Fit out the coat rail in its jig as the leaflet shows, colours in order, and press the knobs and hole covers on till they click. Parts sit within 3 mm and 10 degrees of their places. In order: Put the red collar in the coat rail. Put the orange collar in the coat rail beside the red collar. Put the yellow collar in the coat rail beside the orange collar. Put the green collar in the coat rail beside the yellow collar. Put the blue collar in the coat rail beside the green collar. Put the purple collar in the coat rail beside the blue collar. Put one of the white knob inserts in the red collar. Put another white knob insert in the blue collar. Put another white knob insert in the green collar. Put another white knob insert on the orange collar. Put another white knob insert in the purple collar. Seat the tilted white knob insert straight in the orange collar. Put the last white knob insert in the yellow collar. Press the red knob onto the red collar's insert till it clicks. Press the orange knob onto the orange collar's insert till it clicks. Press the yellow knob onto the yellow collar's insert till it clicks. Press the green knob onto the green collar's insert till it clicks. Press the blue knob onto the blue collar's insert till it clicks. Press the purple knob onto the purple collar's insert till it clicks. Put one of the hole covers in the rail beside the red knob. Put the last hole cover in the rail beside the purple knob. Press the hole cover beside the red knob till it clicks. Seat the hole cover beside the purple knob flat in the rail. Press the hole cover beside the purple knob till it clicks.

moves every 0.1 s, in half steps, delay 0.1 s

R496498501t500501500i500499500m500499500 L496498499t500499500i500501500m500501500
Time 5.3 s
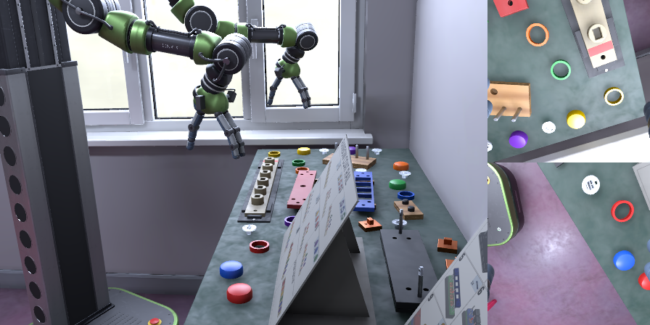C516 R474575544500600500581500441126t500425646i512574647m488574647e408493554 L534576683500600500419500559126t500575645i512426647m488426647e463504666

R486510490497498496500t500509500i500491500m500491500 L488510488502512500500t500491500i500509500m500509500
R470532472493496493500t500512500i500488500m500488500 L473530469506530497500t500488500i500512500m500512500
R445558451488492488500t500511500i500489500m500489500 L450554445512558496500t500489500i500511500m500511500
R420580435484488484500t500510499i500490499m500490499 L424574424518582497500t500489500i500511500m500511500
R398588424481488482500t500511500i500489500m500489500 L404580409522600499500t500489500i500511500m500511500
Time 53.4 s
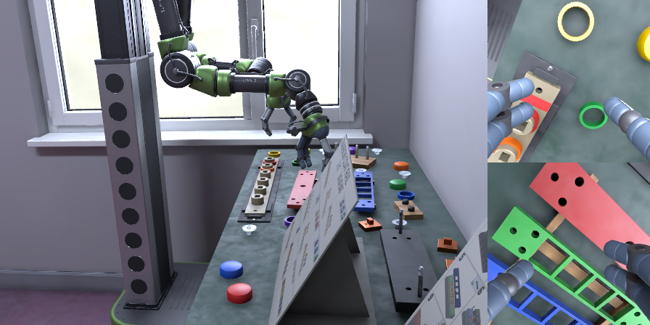C516 R543606593500600500446500584060t500461645i512538647m488538646e449536623 L527606709498600500598502521060t500539645i512463646m488462646e435534745

L481602557501530496500
L491590528501522496500
L494560511
hold
hold
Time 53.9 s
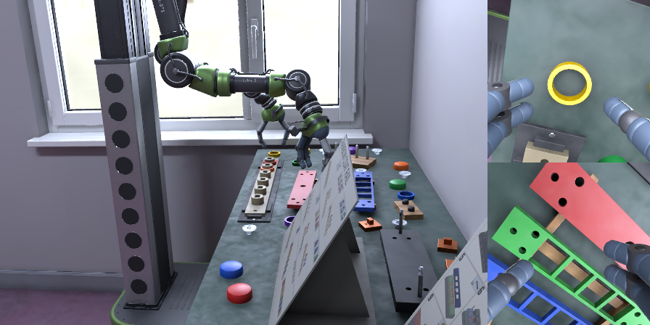C516 R543606593500600500446500584060t500461645i512538647m488538646e450536623 L523622722500600501600500501060t500539645i512463646m488462646e429533741

hold
hold
hold
L504510501
L506520500
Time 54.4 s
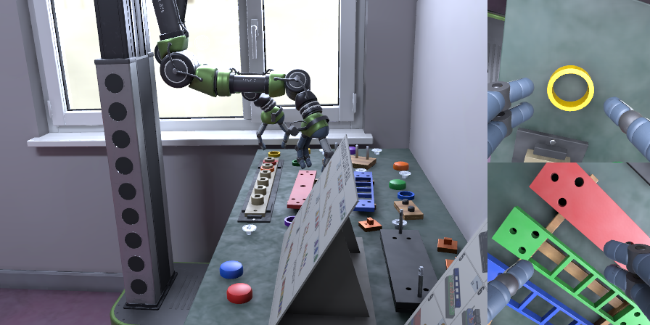C516 R543606593500600500446500584060t500461645i512538647m488538646e450536623 L523624722500600501600500501060t500539645i512463646m488462646e429533741

L506530500
L502532501
L500528500
L499520502
hold
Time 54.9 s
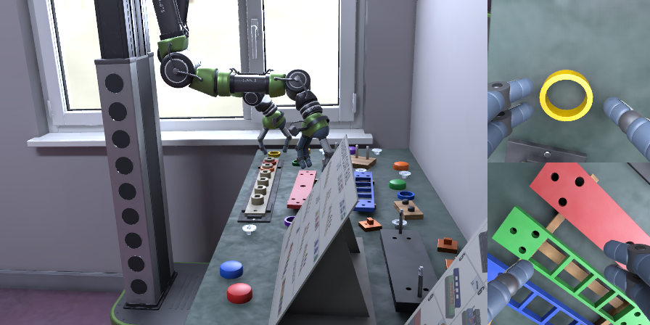C516 R543606593500600500446500584060t500461645i512538647m488538646e450536623 L524629722500600501600500501060t500539645i512463646m488462646e432534740

L500504500
hold
L498500499
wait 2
Lt500495500i500505500m500505500
hold
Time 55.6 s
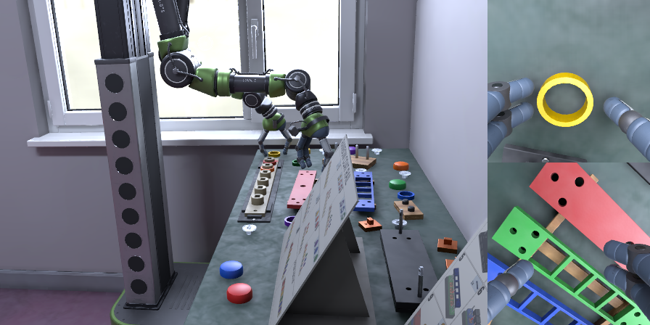C516 R543606593500600500446500584060t500461645i512538647m488538646e450536623 L524631722500600501600500501060t500539645i512463646m488462646e433534740

Lt500495500
Lt500495500i500505500m500505500
Lt500495500i500505500m500505500
Lt500495500m500505500
Lt500495500i500505500m500505500
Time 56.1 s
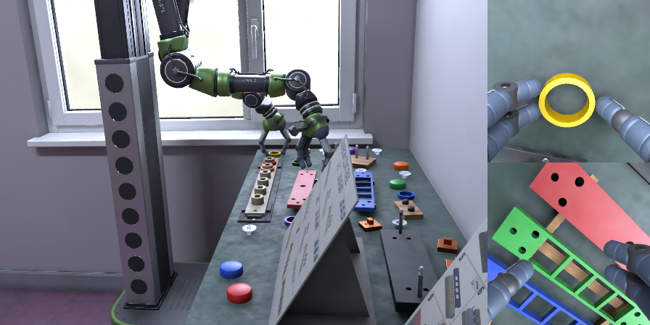C516 R543606593500600500446500584060t500461645i512538647m488538646e450536623 L524631722500600501600500501045t500531645i512470646m488470646e433534740

Lt500498500i500501500m500505500
Lt500499500m500501500
Lt500494498i500504499m500504499
Lt500488497i500509498m500507498
Lt500485495i500511497m500511497
L498484499t500486496
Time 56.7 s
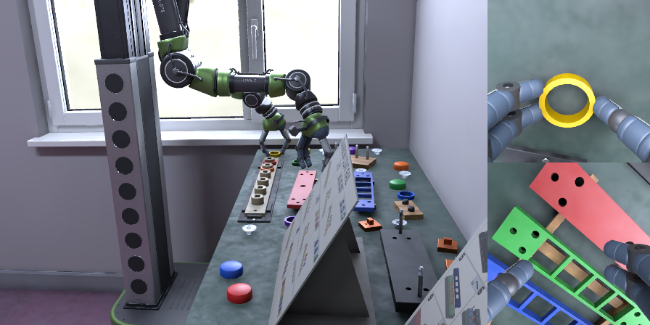C516 R543606593500600500446500584060t500461645i512538647m488538646e450536623 L524631722500600501600500501040t500528645i512471646m488472646e433534740

L498456499i500512497m500511497
L498418499m500512497
L497386501
L497378501
L497392501499500502500
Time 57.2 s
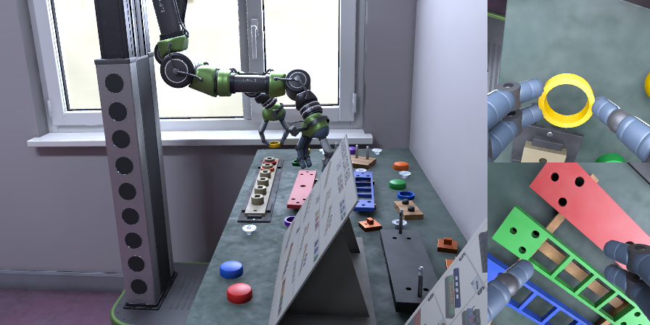C516 R543606593500600500446500584060t500461645i512538647m488538646e450536623 L524618722501600501600499501039t500528645i512471646m488472646e429533741

L498422499
hold
hold
hold
L497496501
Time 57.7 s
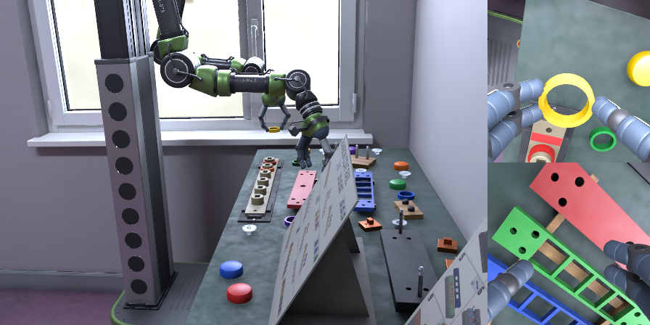C516 R543606593500600500446500584060t500461645i512538647m488538646e450536623 L524606722500600500600500501039t500528645i512471646m488472646e425531742

hold
hold
B503498500
B511494500
B523487500
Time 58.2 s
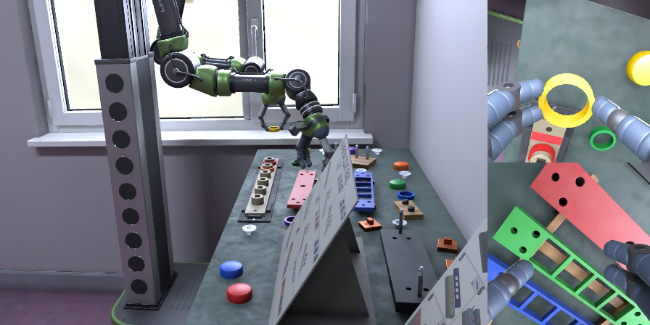C516 R543606593500600500446500584060t500461645i512538647m488538646e450536623 L525606721500600500600500501039t500528645i512471646m488472646e425531742

B535480500
B544474501
B551471501
B554468501
B554468500
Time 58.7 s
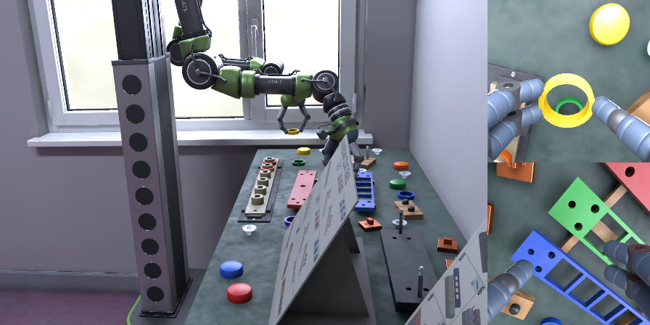C516 R563606577500600500445500584060t500461645i512538647m488538646e467536609 L544606706500600500600500501039t500528645i512471646m488472646e442531728

B551470500
B546474501
B538478501
B528484500
B516491500
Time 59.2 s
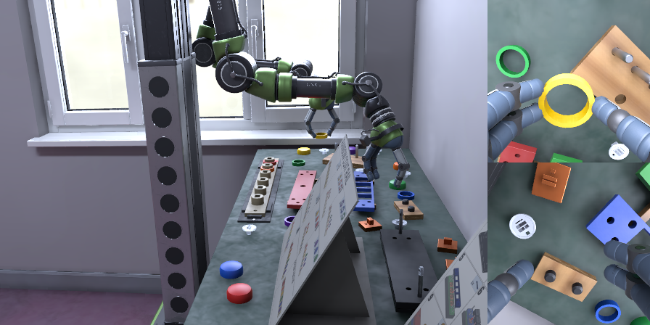C516 R585606559500600500445500584060t500461645i512538647m488538646e489536590 L566606688499600501600501501039t500528645i512471646m488472646e464531709

hold
hold
hold
hold
hold
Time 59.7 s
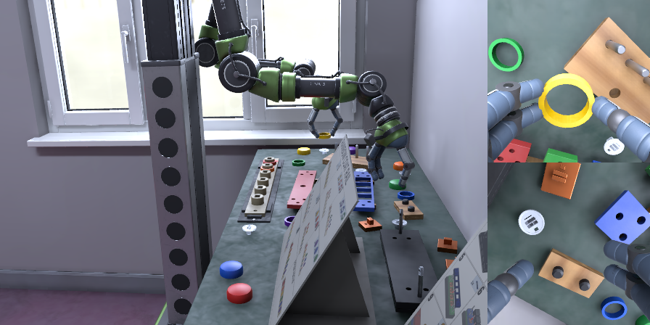C516 R586605558500600500445500584060t500461645i512538647m488538646e493536587 L567605687500600500600500501039t500528645i512471646m488472646e467531706

L505502497500500500500
L501500498
hold
hold
hold
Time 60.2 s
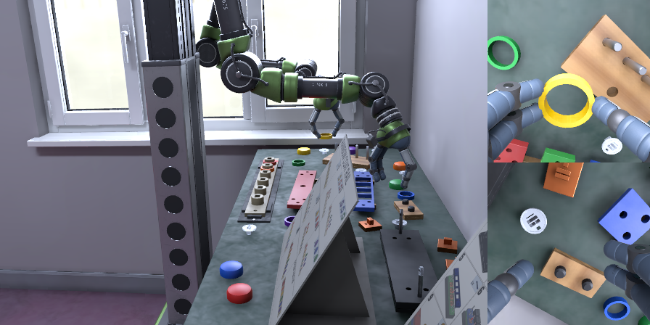C516 R587606557500600500445500584060t500461645i512538647m488538646e493536587 L568606686500600500600500501039t500528645i512471646m488472646e468531706

hold
hold
L475490481500492500500
L446482461500486500500
L410480436499476502500
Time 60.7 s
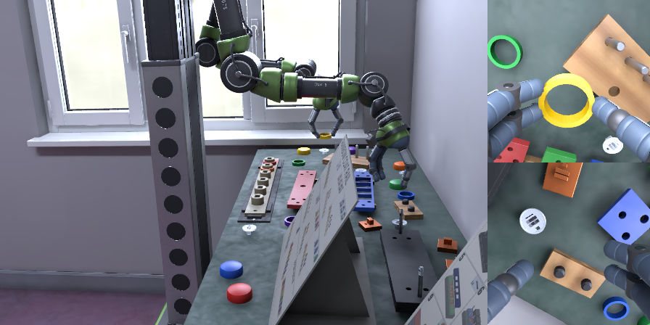C516 R587606557500600500445500584060t500461645i512538647m488538646e493536587 L566605685500600500600500503039t500528645i512471646m488472646e468531707

L390484421499470502500
L378490412499466502500
L376494412500464500500
L374496409500464500500
L373498407500464500500
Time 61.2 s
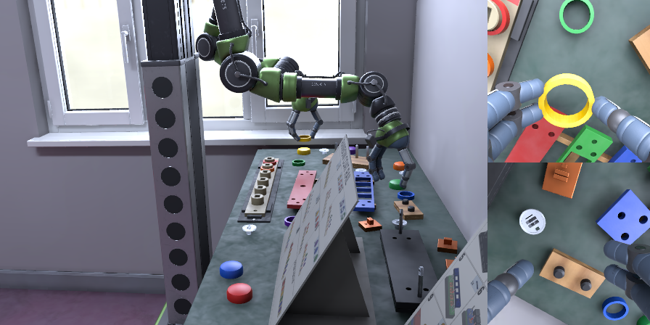C516 R587606558500600500445500584060t500461645i512538647m488538646e493536587 L544603669499600500597501523039t500528645i512472646m488472646e471528726

L368506403499464502500
L362514401499462502500t500488498
L369536407499462504500
L382564418499464504500
L413582439499468504500
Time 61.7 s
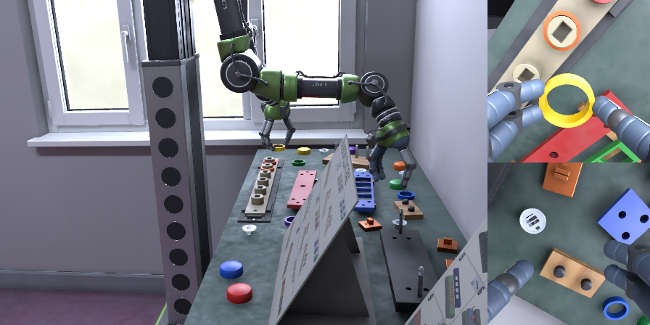C516 R587606558500600500445500584060t500461645i512538647m488538646e493536587 L520606651499600499589501546039t500528645i512472646m488472646e495532729

L445584463501476504500
L472566482501484504500
hold
L494518500
hold
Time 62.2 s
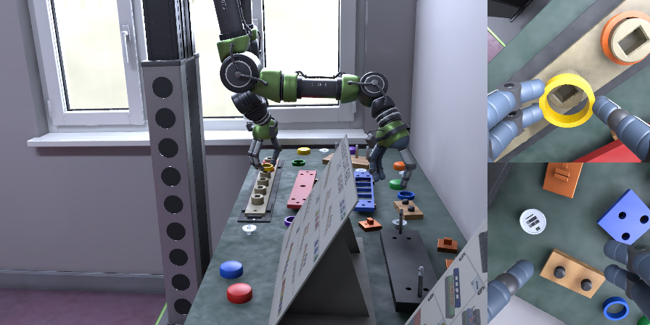C516 R587606557500600500445500584060t500461645i512538647m488538646e493536587 L511619644498600499582502558039t500528645i512472646m488472646e499535717

hold
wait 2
L498500499
L496504499
L496508499
L496510499
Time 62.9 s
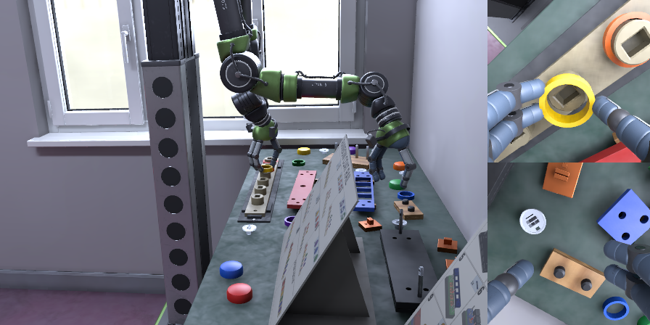C516 R587606557500600500445500584060t500461645i512538647m488538646e493536587 L510620644498600499581503558039t500528645i512472646m488472646e499535716

L498510499
L497512501
L497512501
L497512501
L497512501
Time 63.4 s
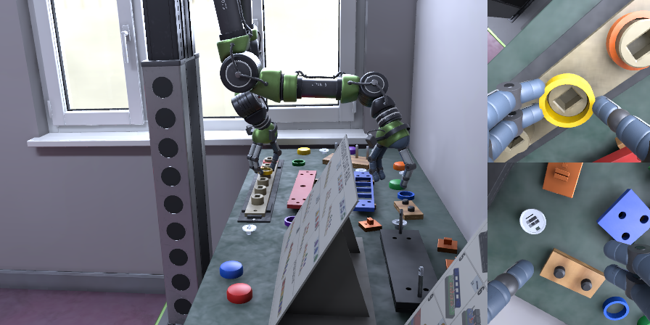C516 R587606557500600500445500584060t500461645i512538647m488538646e493536587 L510622644498600499581503558039t500528645i512472646m488472646e499535715

L499514502
L500514500
L500512500
L498512499
L497512501
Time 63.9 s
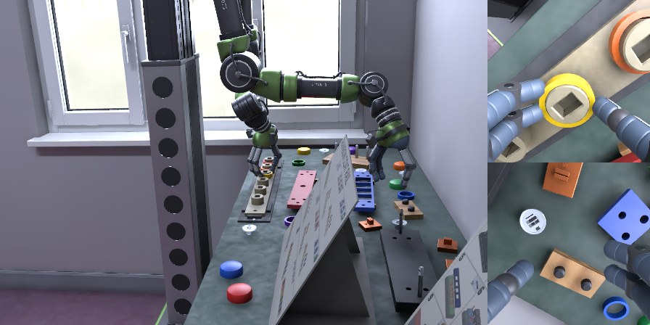C516 R587606557500600500445500584060t500461645i512538647m488538646e493536587 L510625644497600499582503558039t500528645i512472646m488472646e499536714

L498510499
hold
hold
hold
R506492513500496500500 Lt500491498i500507499m500508498
R514484526500490500500 Lt500497500i500502500m500502500
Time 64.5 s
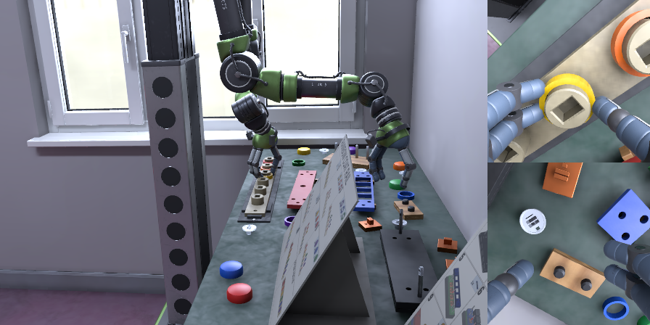C516 R587606558500600500445500584060t500461645i512538647m488538646e493536587 L510626644498600499581503558039t500528645i512472646m488472646e499536714

R527482545500484500500 Lt500501500i500499500m500499500
R537484559500480500500 Lt500503500i500498500m500498500
R543488567500478500500 L497502501t500504500i500497500m500497500
R545492572500478500500 L497496501t500505500i500496500m500496500
R547494575500476500500 L499472502t500510500i500491500m500492500
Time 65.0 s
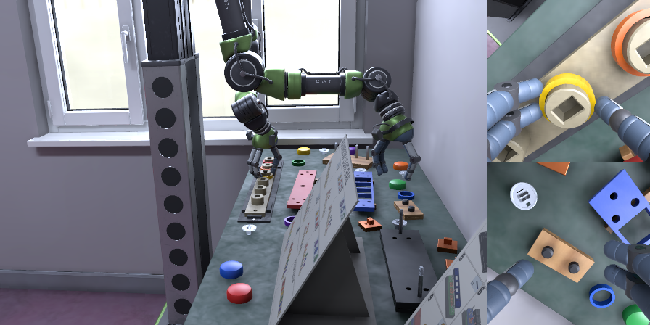C516 R592603566500600500437500578060t500461645i512538647m488538646e496536588 L510626644498600499581503558044t500530645i512470646m488470647e499536713

R547496575501476498500 L501440504500498500500t500510500i500493500
R547496575501476498500 L511400518501492498500t500506500
R547498575501476498500 L525378538501484498500t500501500
R547500575502476501500 L551398574501478498500
R545504574502476501500 L575436610501476498500
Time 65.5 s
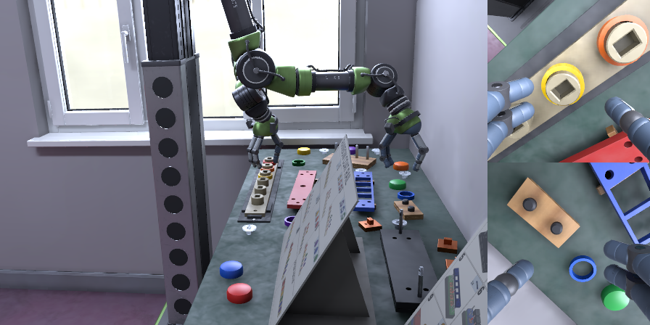C516 R602603580500600499426500567060t500461645i512538647m488538646e503534590 L512614646498600499580502560061t500540645i512462646m488463647e499535719

R541520567502478501500 L592470634503476499500
R535538558501478498500 L599490645503476499500
R526556542501478498500 L600506643503476497500
R516568529501478498500 L594520639501476496500
R509574516501478498500 L583548623503478497500
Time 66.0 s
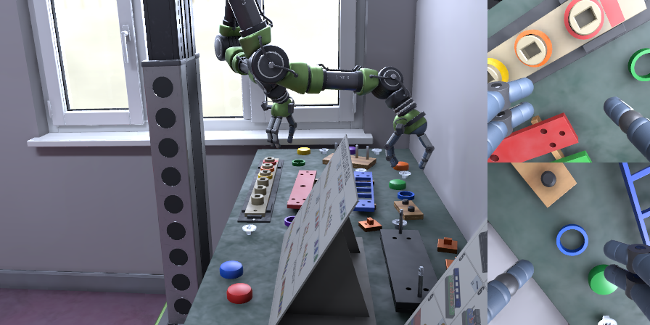C516 R610608593500600500416500554060t500461645i512538647m488538646e512532593 L529606669498600499569503572060t500539645i512462646m488462647e483529733

R503576509500478500500 L569578608503478497500
R501568504500482500500 L548592575503482497500
R499556502500488500500 L529590546503486497500
R500536500 L511566523
R498518499501496498500 L503538509501496496500
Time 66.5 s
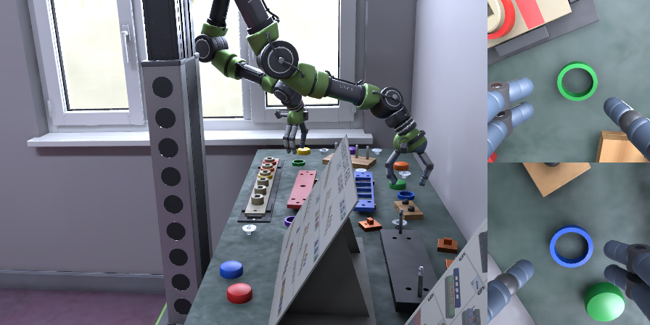C516 R611622595499600500410500543060t500461645i512538647m488538646e518529594 L542619688498600499558501581060t500539645i512462646m488462647e468529720

hold
hold
hold
hold
hold
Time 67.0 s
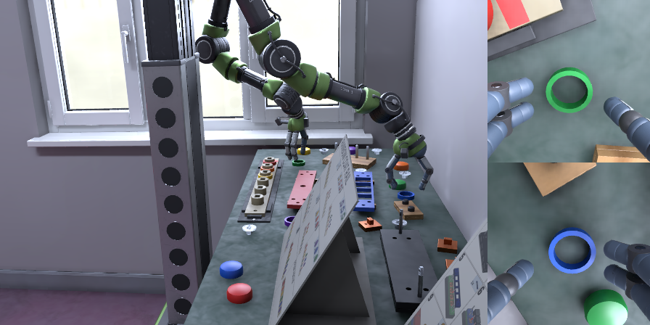C516 R611624595500600500409500541060t500461645i512538647m488538646e519529594 L543624690500600500557500582060t500539645i512462646m488462647e469530719

hold
L500498500
L501498498
R497498501
hold
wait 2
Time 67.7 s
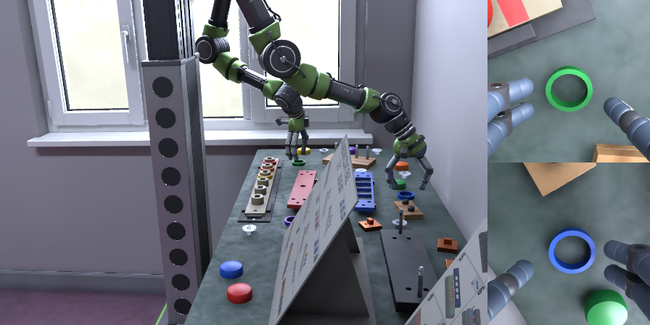C516 R611624595500600500409500541060t500461645i512538647m488538646e519529594 L543624689500600500557500582060t500539645i512462646m488462647e469530719

R496508499
R496518501
R496528499
R498530499
R498526499
R496518499
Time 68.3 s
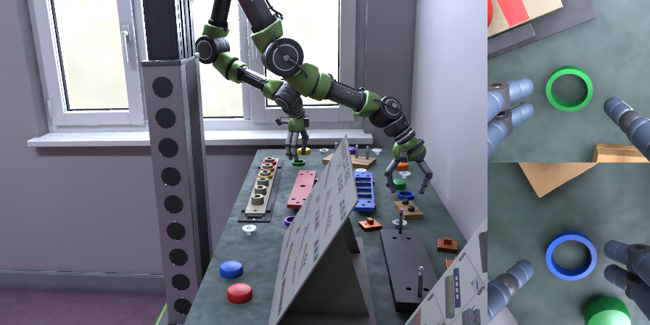C516 R611628595500600500409500541060t500461645i512538647m488538646e521527594 L543624689500600500557500582060t500539645i512462646m488462647e469530719

R498510499
hold
hold
hold
hold
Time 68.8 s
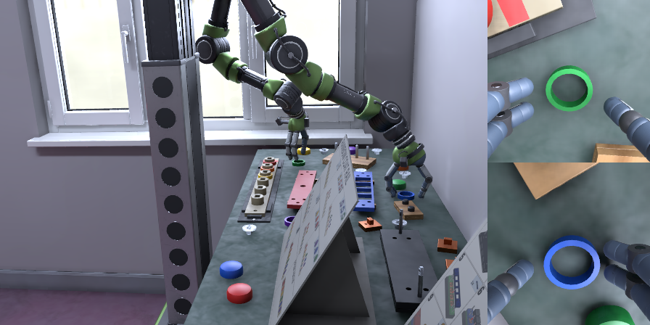C516 R611631595500600500409500541060t500461645i512538647m488538646e524526594 L543624689500600500557500582060t500539645i512462646m488462646e469530719

hold
hold
R496498499
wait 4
Rt500505500i500495500m500495500 L498496499500502500500
L498490499500506500500
Ri500495500m500495500 L499486502500510500500
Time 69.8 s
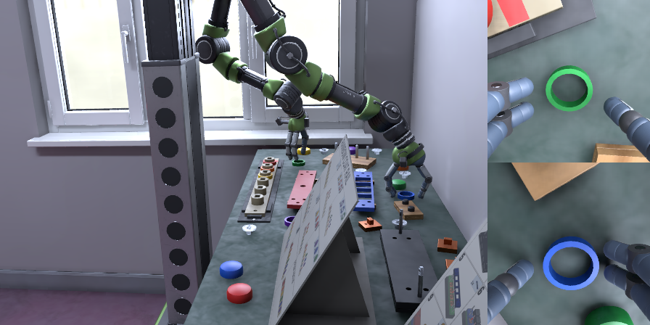C516 R611631595500600500409500541059t500461645i512537647m488537646e523527594 L543624689500600500557500582060t500539645i512462646m488462646e469530719

Rt500505500i500495500m500495500 L501486503500512500500
Rt500505500i500495500m500495500 L501496503500512500500
R498494499i500495500m500495500 L501506503500510500500
R498470499t500505500i500495500m500495500 L499510502
R498440499t500505500i500495500m500495500 L500510500
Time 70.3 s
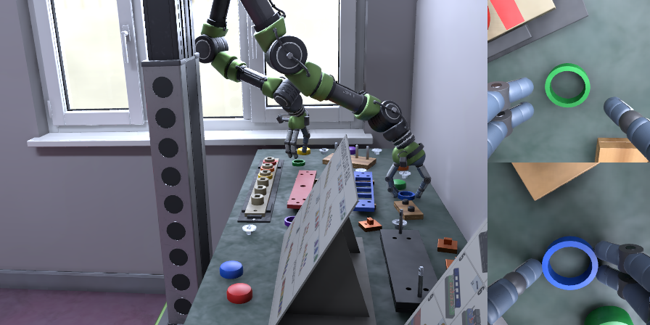C516 R611630595500600500409500541044t500469645i512530647m488530647e523527594 L544623690500600500563500578060t500539645i512462646m488462647e468529719

R495402503500498500500t500499500i500495500m500501500 L498506499
R484376509500494500500t500503499i500497499m500497499
R466370525t500509498i500494498m500493498
R444382542502492501500t500515496i500491497m500489497
R418418563t500515496i500490497
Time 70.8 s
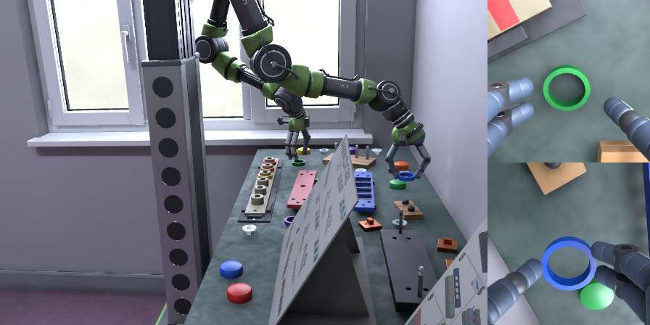C516 R609613596501600500408501540041t500470645i512527647m488528646e511532593 L544624690500600500564500577060t500539645i512462646m488462647e468529719

R397454579501492503500i500489497m500489497
R385482590499494502500
R380494595499494502500m500488498
R382502593500494500500
R388506589502494501500
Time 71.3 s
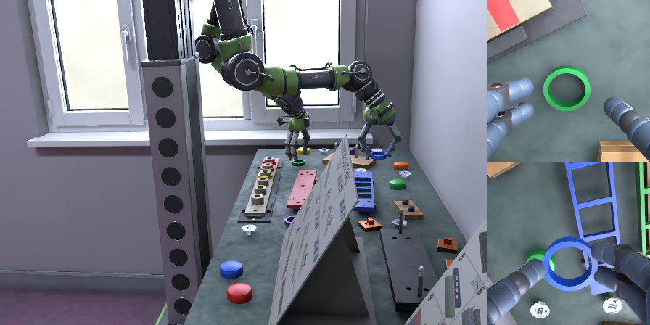C516 R591603611500600500407500536039t500471645i512527646m488528646e492536593 L544624690500600500564500577060t500539645i512462646m488462646e468529719

R406514572502494501500
R430518552
R456516531
hold
hold
